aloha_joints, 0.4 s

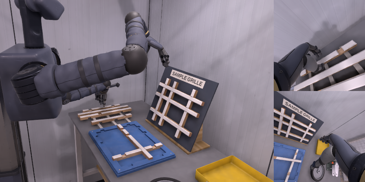R joints 105 14 -73 89 -111 100 -110, 554 10 492, 0 0 -100, 100 0 0, 96, tips 15 -12 123, 21 106 124, 4 106 125, -13 107 122, -28 104 102. L joints 6 31 22 82 -10 -92 77, 386 636 48, 0 0 -100, 24 -97 0, 30, tips 15 -25 124, 24 -70 126, 6 -69 125, -10 -40 66, -21 -39 60. Torso joints 848. Camera 209 -969 712, 25 91 -33, 97 -26 3
[0.099, 0.542, 0.382, 1.439, -0.177, -1.611, 1.347, 0.31, 0.015, -0.025, 0.124, 0.024, -0.070, 0.126, 0.006, -0.069, 0.125, -0.010, -0.040, 0.066, -0.021, -0.039, 0.060, 1.840, 0.244, -1.275, 1.557, -1.945, 1.752, -1.918, 1.00, 0.015, -0.012, 0.123, 0.021, 0.106, 0.124, 0.004, 0.106, 0.125, -0.013, 0.107, 0.122, -0.028, 0.104, 0.102, 0.848]

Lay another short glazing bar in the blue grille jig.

[0.101, 0.534, 0.376, 1.415, -0.185, -1.586, 1.358, 0.30, 0.014, -0.024, 0.124, 0.024, -0.070, 0.126, 0.006, -0.068, 0.125, -0.010, -0.040, 0.066, -0.021, -0.039, 0.060, 1.840, 0.244, -1.276, 1.556, -1.945, 1.752, -1.918, 1.00, 0.015, -0.012, 0.123, 0.021, 0.106, 0.124, 0.004, 0.106, 0.125, -0.013, 0.107, 0.122, -0.028, 0.104, 0.102, 0.848]
